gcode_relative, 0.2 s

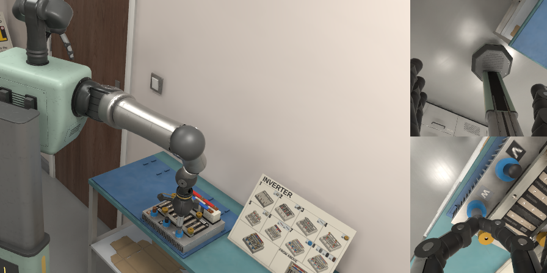R 180 -502 110, 10 2 -100, 97 24 10, 0, tips 0 -7 143, 23 89 139, 0 4 146, -23 91 139. L 436 211 547, 0 0 -100, 0 -100 0, 126, tips 0 76 145, 23 -74 147, 0 -74 147, -23 -74 147. Base. Camera -1083 -878 1239, 84 22 -49, 33 -93 14

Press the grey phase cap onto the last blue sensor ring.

T1 G91 G1 X0.0 Y-0.1 Z-2.1
T1 M100 (thumb) 0.0 -7.9 5.3
T1 M100 (index) 0.0 -2.0 1.4
T1 M100 (middle) 0.0 10.7 9.3
T1 M100 (ring) 0.0 1.6 -1.4
T2 G91 G1 X-0.2 Y0.7 Z0.0
